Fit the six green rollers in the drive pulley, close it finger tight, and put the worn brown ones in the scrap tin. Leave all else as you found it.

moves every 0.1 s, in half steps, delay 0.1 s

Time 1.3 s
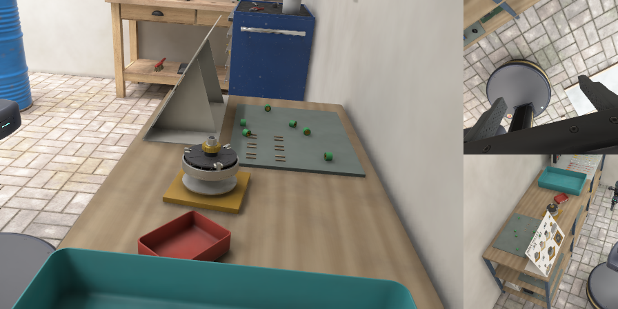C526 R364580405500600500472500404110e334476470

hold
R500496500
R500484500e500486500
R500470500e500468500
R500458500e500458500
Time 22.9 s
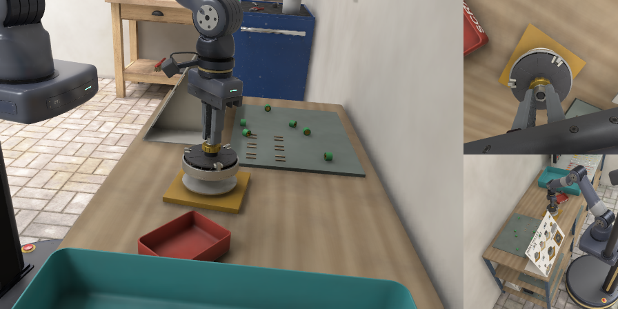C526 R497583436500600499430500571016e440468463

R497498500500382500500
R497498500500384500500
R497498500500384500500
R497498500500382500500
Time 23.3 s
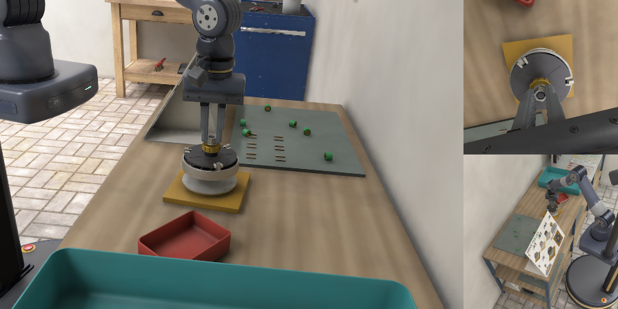C526 R497583436500600499400500492016e440468463

R497498500500382500500
R497498500500384500500
R497498500500384500500
R497498500500384500500
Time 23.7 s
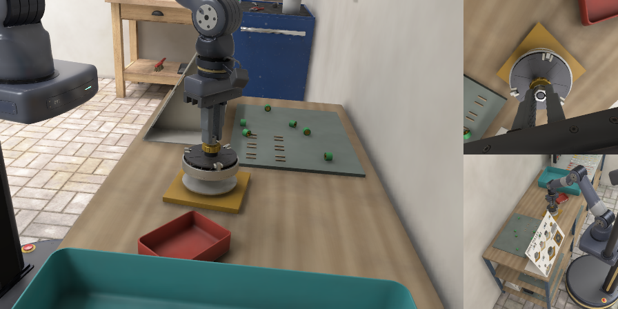C526 R497583435501600500443500418016e440468463

R497498500500384500500
R497498500500382500500
R497498500500382500500
R497498500500382500500
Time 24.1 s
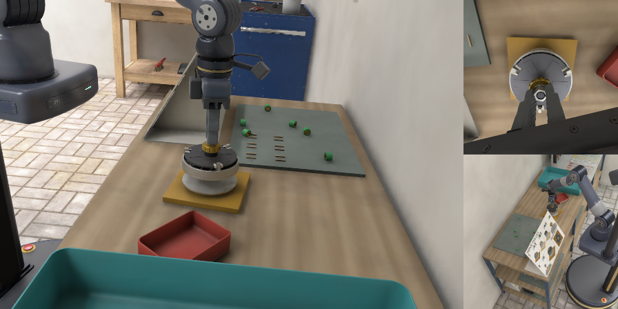C526 R497583435501600501525500403016e440468463

R497498500499384501500
R497498500500384500500
R497498500500384500500
R497498500500382500500
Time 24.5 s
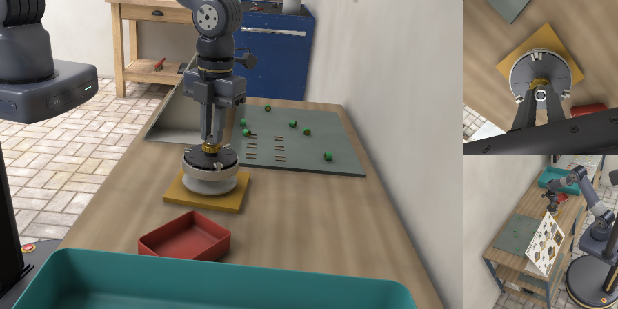C526 R497583436500600501590500457016e440468463

R497498500500382500500
R497498500500382500500
R497498500500384500500
R497498500500392500500
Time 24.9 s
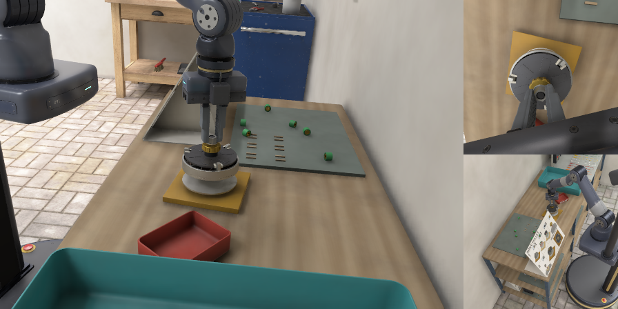C526 R497583436499600500591500542016e440468463

R497498500500430500500
hold
R497498500500496500500
hold
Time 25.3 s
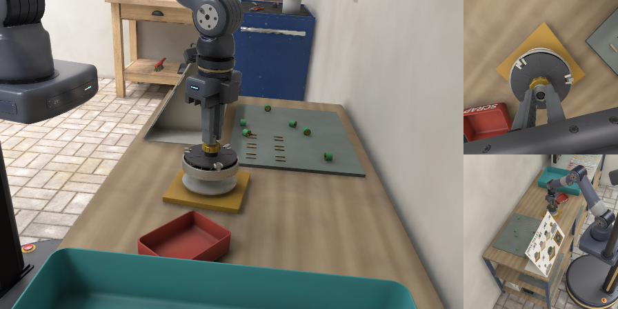C526 R497583436499600500558500582016e440468463

hold
R497498500500500500515
R497498500500500500510
hold
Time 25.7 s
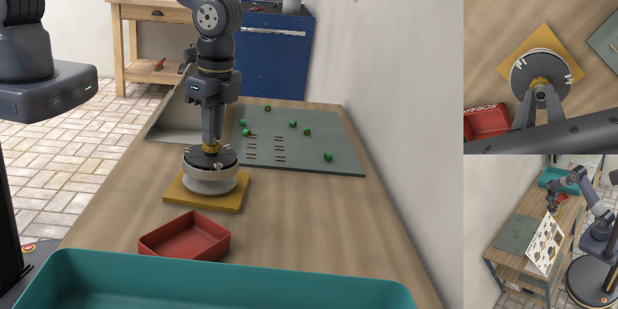C526 R497583436499600500557500582021e440468463

hold
R499498501500508500500
R500498500500548500500
R500500500499592499500
